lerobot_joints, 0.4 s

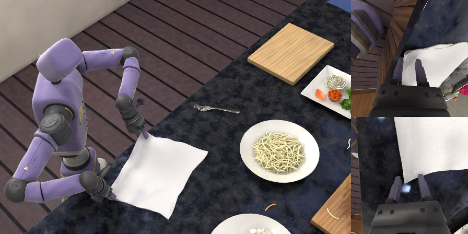R joints 105 121 -115 136 -93 69 -51, 188 -294 26, 17 26 -95, 91 -42 5, 37. L joints 88 20 -100 119 61 -78 169, 308 -25 25, 28 -13 -95, 86 -40 31, 25. Torso joints 397. Camera 503 -1168 1440, -3 66 -75, 100 -3 -6
{"right_j1.pos": 104.6, "right_j2.pos": 121.0, "right_j3.pos": -114.8, "right_j4.pos": 136.3, "right_j5.pos": -93.1, "right_j6.pos": 69.3, "right_j7.pos": -51.0, "right_grip.pos": 54, "left_j1.pos": 88.4, "left_j2.pos": 19.9, "left_j3.pos": -100.4, "left_j4.pos": 119.1, "left_j5.pos": 61.5, "left_j6.pos": -77.6, "left_j7.pos": 168.8, "left_grip.pos": 37, "t1.pos": 397.2}

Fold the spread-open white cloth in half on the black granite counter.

{"right_j1.pos": 105.1, "right_j2.pos": 126.9, "right_j3.pos": -105.9, "right_j4.pos": 139.6, "right_j5.pos": -87.0, "right_j6.pos": 77.3, "right_j7.pos": -53.2, "right_grip.pos": 78, "left_j1.pos": 92.0, "left_j2.pos": 21.7, "left_j3.pos": -97.0, "left_j4.pos": 126.7, "left_j5.pos": 66.0, "left_j6.pos": -82.1, "left_j7.pos": 172.5, "left_grip.pos": 76, "t1.pos": 396.6}
